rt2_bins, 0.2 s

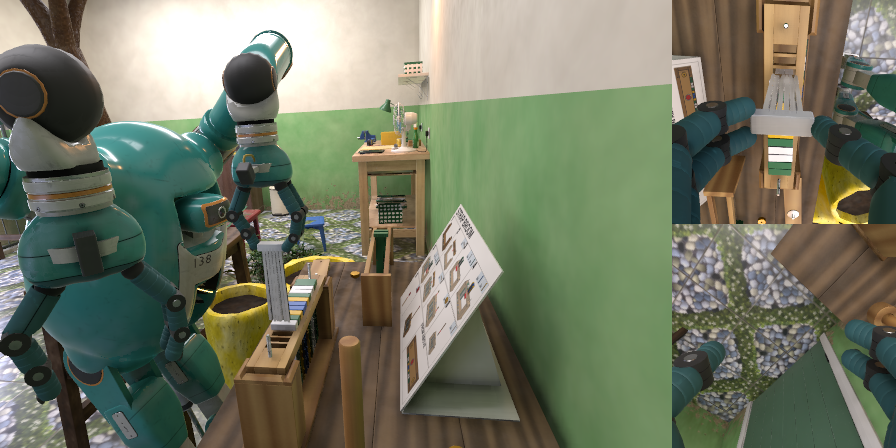R 310 -462 293, 0 0 -100, 68 74 0, 84, tips 0 -51 145, 12 50 147, -12 50 147. L 361 -182 317, 2 0 -100, -100 -5 -2, 38, tips 0 27 145, 12 -28 147, -12 -27 146. Base. Camera 589 -726 504, -21 94 -28, 98 20 -6

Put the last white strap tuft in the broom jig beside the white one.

0 128 128 128 128 128 128 85 128 128 128 128 128 128 128 128 128 128 127 119 128 128 128 209 128 128 128 128 128 128 128 128 128 128 128 128
